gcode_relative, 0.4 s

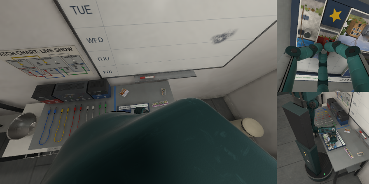R 168 -180 858, 9 8 -99, 71 70 12, 5, tips 0 -10 151, 11 6 151, -9 5 152. Base. Head -39 63. Camera 80 -40 1686, 36 -29 -89, -63 -78 0

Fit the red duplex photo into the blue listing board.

G91 G1 X-0.6 Y1.3 Z-5.7 A-3.8 B2.0 C0.0 S27.4
M100 (thumb) 0.0 5.7 -3.9
M100 (index) -6.8 -2.9 -8.9
M100 (middle) 6.0 -4.0 -8.0
